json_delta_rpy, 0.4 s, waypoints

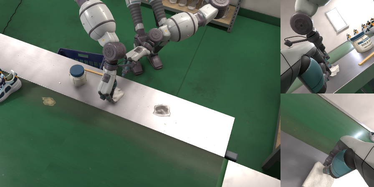R 855 -587 835, -5 6 -100, 64 -76 -8, 0, tips 21 49 154, 27 65 155, 9 54 81. L 756 -469 859, 33 -51 -79, -43 67 -61, 0, tips 30 -54 100, 26 -59 153, 8 -54 93. Camera 1678 -797 1997, -55 25 -80, 37 93 4

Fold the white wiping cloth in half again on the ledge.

{"right": {"position": {"x": 3.3, "y": 3.0, "z": 10.0}, "thumb": {"thumb_x": 1.9, "thumb_y": 17.6, "thumb_z": -5.7}, "index": {"index_x": 1.3, "index_y": -17.7, "index_z": -6.7}, "middle": {"middle_x": 0.0, "middle_y": 2.0, "middle_z": -2.0}}, "left": {"position": {"x": -0.2, "y": 0.6, "z": -0.5}, "thumb": {"thumb_x": 0.2, "thumb_y": -1.0, "thumb_z": 0.4}, "index": {"index_x": -0.5, "index_y": -0.5, "index_z": -0.1}, "middle": {"middle_x": 0.6, "middle_y": 0.0, "middle_z": -0.1}}}
